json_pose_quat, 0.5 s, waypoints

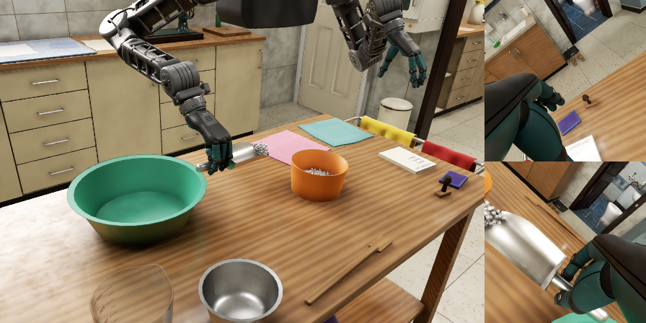R 313 -447 139, 4 -2 -100, 98 17 4, 0, tips 17 43 124, 22 61 123, 6 33 83, -13 58 123. L 396 165 287, 0 0 -100, -100 0 0, 96, tips 15 12 123, 21 -106 124, 4 -106 125, -13 -107 122. Camera 997 -955 602, -67 58 -47, 63 77 5
{"right": {"position": [0.313, -0.447, 0.139], "rotation": [0.023, 0.644, 0.765, 0.004], "gripper": 0.000, "thumb": [0.017, 0.043, 0.124], "index": [0.022, 0.061, 0.123], "middle": [0.006, 0.033, 0.083], "ring": [-0.013, 0.058, 0.123]}, "left": {"position": [0.396, 0.165, 0.287], "rotation": [0.001, 0.707, -0.707, 0.000], "gripper": 0.096, "thumb": [0.015, 0.012, 0.123], "index": [0.021, -0.106, 0.124], "middle": [0.004, -0.106, 0.125], "ring": [-0.013, -0.107, 0.122]}}

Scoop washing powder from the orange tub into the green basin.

{"right": {"position": [0.267, -0.566, 0.146], "rotation": [0.027, 0.645, 0.763, -0.001], "thumb": [0.014, 0.049, 0.122], "index": [0.021, 0.053, 0.120], "middle": [0.006, 0.036, 0.090], "ring": [-0.012, 0.052, 0.120]}, "left": {"position": [0.397, 0.166, 0.288], "rotation": [0.000, 0.707, -0.707, 0.000]}}
